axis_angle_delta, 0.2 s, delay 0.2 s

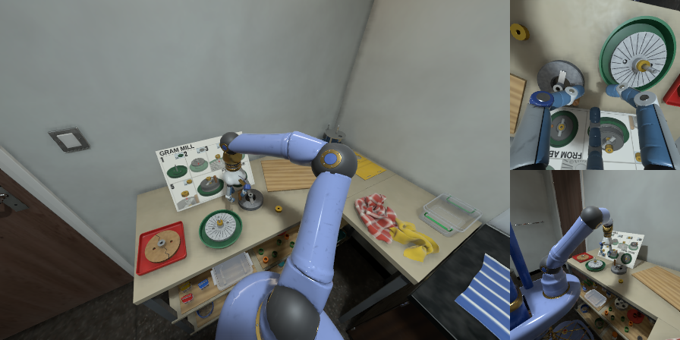R 497 -37 137, 0 1 -100, 36 93 1, 38, tips 0 -27 146, 24 14 146, -23 14 147. Base. Camera 16 112 682, 69 -35 -64, -45 -89 0

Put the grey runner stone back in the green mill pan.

position: 2.9 -6.0 -0.4; rotation: -0.13 -0.03 0.99 3.3; gripper: 3.8; thumb: 0.0 0.0 0.0; index: 0.0 0.0 0.0; middle: 0.0 0.0 0.0
base: 0.0 0.0 0.0
